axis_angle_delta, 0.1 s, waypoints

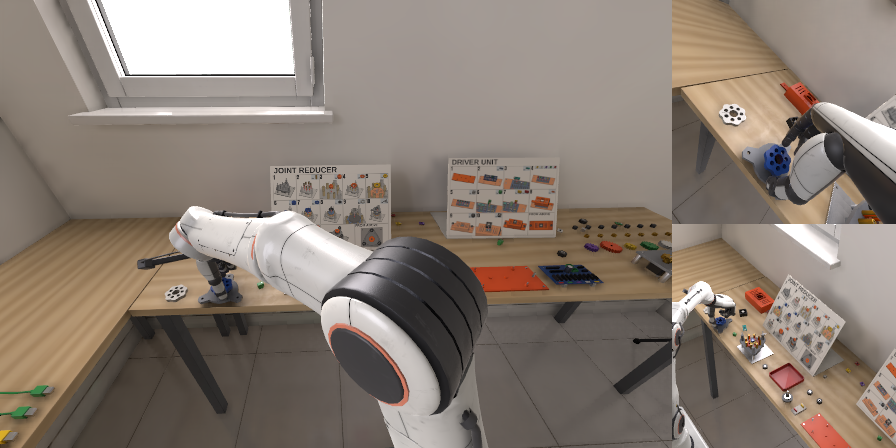R 545 449 50, 0 1 -100, 95 32 0, 41, tips 21 23 177, 22 109 178, 9 62 106, -14 57 94, -30 56 84. Base. Camera 30 154 586, 83 -4 -56, -5 -100 0

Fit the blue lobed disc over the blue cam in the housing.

position: 0.0 0.0 0.1; rotation: -0.19 -0.98 0.09 0.2; gripper: 3.6; thumb: 0.0 0.6 0.0; index: 0.0 -0.5 0.0; middle: 0.0 0.0 0.0; ring: 0.0 0.1 0.0; little: 0.1 -0.1 0.1
base: 0.0 0.0 0.0
